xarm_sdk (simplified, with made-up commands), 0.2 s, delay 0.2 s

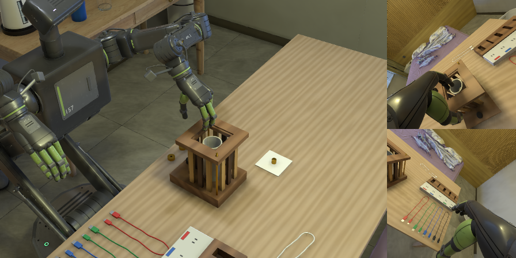R 368 -327 306, 0 0 -100, 100 0 0, 96, tips 15 -12 123, 21 106 124, 4 106 125, -13 107 122, -28 104 102. L 509 86 227, -1 0 -100, -100 3 1, 64, tips 15 -6 124, 24 -85 126, 6 -85 126, -10 -40 66, -21 -39 60. Base. Camera 1195 -808 1128, -47 61 -64, 80 59 -3
right.set_servo_cartesian([368.1, -326.8, 306.5, -179.9, -0.1, 89.9])
right.set_gripper_position(850)
right.move_thumb(15.0, -12.0, 123.1)
right.move_index(21.1, 105.6, 124.2)
right.move_middle(4.0, 106.2, 125.3)
right.move_ring(-12.5, 106.7, 121.6)
right.move_little(-28.1, 104.4, 102.2)
left.set_servo_cartesian([508.8, 86.0, 227.0, 179.7, 0.3, -91.5])
left.set_gripper_position(563)
left.move_thumb(14.9, -6.5, 124.2)
left.move_index(23.7, -84.9, 125.5)
left.move_middle(5.9, -85.2, 125.7)
left.move_ring(-9.8, -40.3, 66.2)
left.move_little(-21.0, -38.7, 60.1)
base.move(0.0, 0.0, 0.0)

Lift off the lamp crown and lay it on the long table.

right.set_servo_cartesian([368.1, -326.6, 306.5, -180.0, -0.1, 89.9])
left.set_servo_cartesian([509.3, 87.2, 220.8, 179.7, 0.3, -91.5])
left.set_gripper_position(485)
left.move_thumb(14.9, -13.4, 124.3)
left.move_index(23.7, -81.1, 125.5)
left.move_middle(5.9, -81.4, 125.6)
left.move_ring(-9.9, -40.0, 65.5)
left.move_little(-21.0, -38.7, 59.1)
